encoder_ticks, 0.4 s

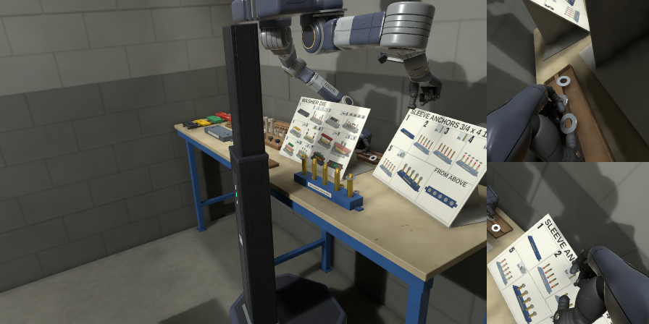R joints 78 91 -103 124 66 -45 30, 412 -221 306, 0 0 -100, 91 42 0, 24, tips 17 20 106, 17 74 108, 7 44 74, -10 41 66, -21 39 59. L joints 50 58 -121 57 127 -35 -90, 463 202 12, 0 0 -100, -31 95 0, 22, tips 16 -21 106, 17 -73 107, 6 -44 74, -10 -40 66, -21 -39 60. Torso joints 801. Base. Camera -388 -1182 595, 19 91 -35, 97 -24 -8
2936,3083,877,3454,2794,1533,2391,24,17,20,106,17,74,108,7,44,74,-10,41,66,-21,39,59,2616,2712,667,2702,3496,1649,1019,22,16,-21,106,17,-73,107,6,-44,74,-10,-40,66,-21,-39,60,801,0,0,2048

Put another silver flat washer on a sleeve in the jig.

2934,3083,878,3452,2795,1533,2390,24,17,20,106,17,73,107,7,44,73,-10,41,66,-21,39,58,2611,2703,674,2686,3496,1644,1011,22,16,-21,106,16,-73,107,6,-44,74,-10,-41,66,-21,-39,60,801,0,0,2048
